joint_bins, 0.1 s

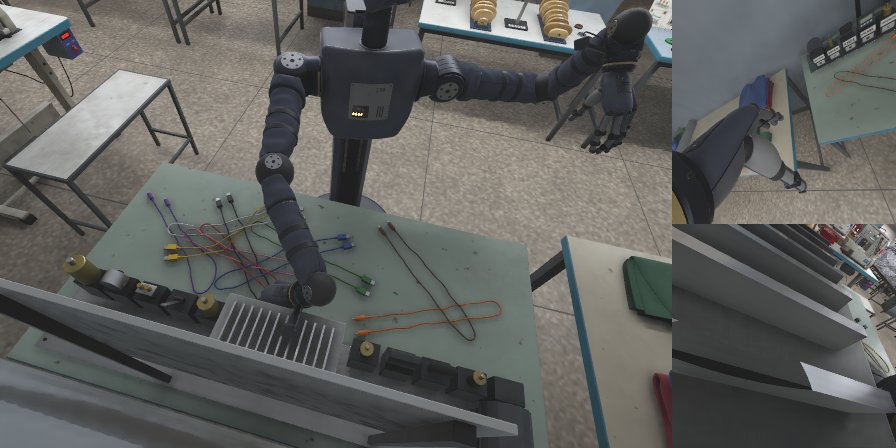R joints 80 11 -91 34 -123 104 -37, 673 -279 33, 15 -8 -99, -47 -88 0, 0, tips 15 36 105, 19 56 108, 7 45 63, -11 43 56, -22 42 51. L joints -6 83 62 107 91 -109 12, 353 498 376, 0 0 -100, -100 0 0, 96, tips 15 12 123, 21 -106 124, 4 -106 125, -13 -107 122, -28 -104 102. Torso joints 658. Base. Camera 953 -179 862, -57 8 -82, 6 100 5

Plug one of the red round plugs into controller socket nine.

128 131 128 134 128 130 131 0 128 128 128 128 128 128 128 128 128 128 128 128 128 128 128 128 128 128 128 128 128 128 255 128 128 128 128 128 128 128 128 128 128 128 128 128 128 128 128 128 128 128
